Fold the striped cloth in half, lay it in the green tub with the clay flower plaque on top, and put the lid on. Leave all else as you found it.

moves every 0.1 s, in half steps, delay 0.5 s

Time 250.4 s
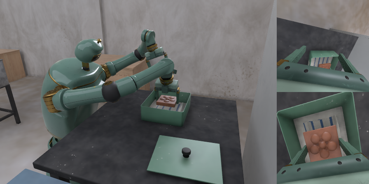C522 R536620501508597524593501464100e468584457 L534591562533593485586464464109e501579629

R499502498
hold
hold
hold
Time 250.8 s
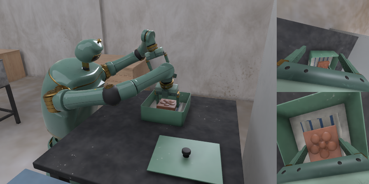C522 R536625502508597524593501464100e468587456 L534591562533593485586464464109e501579629

R497498500
R497502500
R497504500
R498504501
R498504501
R498504501
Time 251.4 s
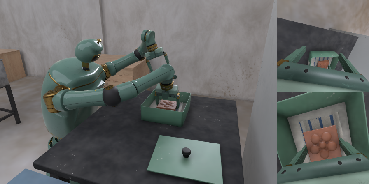C522 R536626501508597524593501464100e468588456 L534591562533593485586464464109e501579629

R497504500
R497502500
R498502501e500512500
R498500501
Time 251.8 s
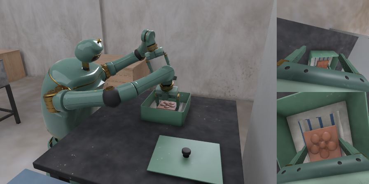C522 R536628501508597524593501464100e468589456 L534591562533593485586464464109e501579629

R498502501
R497502500
R498496501
hold
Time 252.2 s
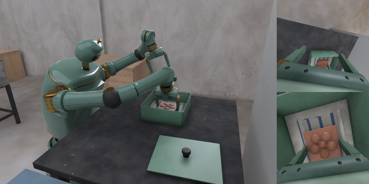C522 R536629501508597524593501464100e468591455 L534591562533593485586464464109e501579629

R498496501
hold
hold
hold
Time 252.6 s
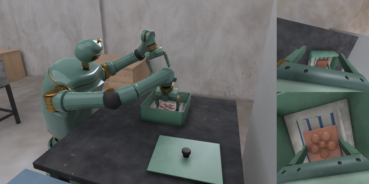C522 R536630501509597524593501464100e468591455 L533591562533593485586464464109e501579629

R498498501500500500514
hold
hold
hold
hold
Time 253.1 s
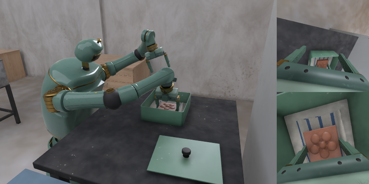C522 R536630502508597524593501464104e468591455 L533591562533593485586464464109e501579629

R497494500
R497488500
R499484498
R499480498
R500476500
R499470498502502499500
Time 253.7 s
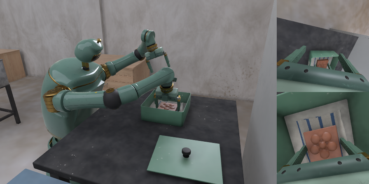C522 R536629502508597524593501464110e469591456 L533591562533593485586464464109e501579629

R497466500
R496458498502504499500
R496450495502504499500
R493444487505508496500
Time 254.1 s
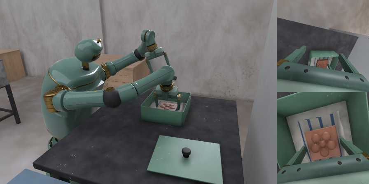C522 R536626501508597524593501464110e468589456 L533591562533593485586464464109e501579629

R491444484508510497500
R492454479508512497500
R491470477506516495500
R492482469505520494500
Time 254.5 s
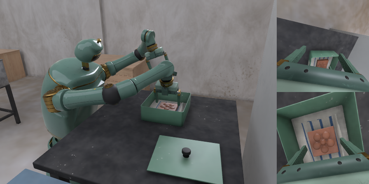C522 R536617501510596525592501462110e467584457 L533591562533593485586464464109e501579629

R492490461505522494494
R493494453506526495500
R493494446506530495495
R493494439505534494500
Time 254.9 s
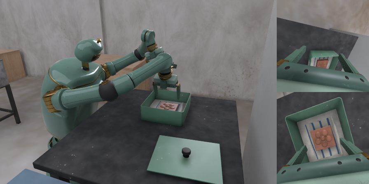C522 R534608497514595529589501455110e465581451 L533591562533593485586464464109e501579629

R492494434504536495495
R493494431505538496500
R491494430505538496495e470518458
R493496429504536495500
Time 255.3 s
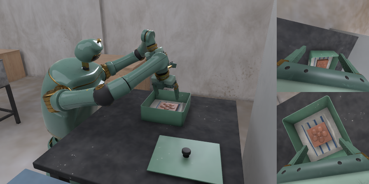C522 R533607488523593530579500439099e460583441 L533591562533593485586464464109e501579629

R496498429504536495496
R497498434504534495500
R498498435502534496497
R500498436502532496500
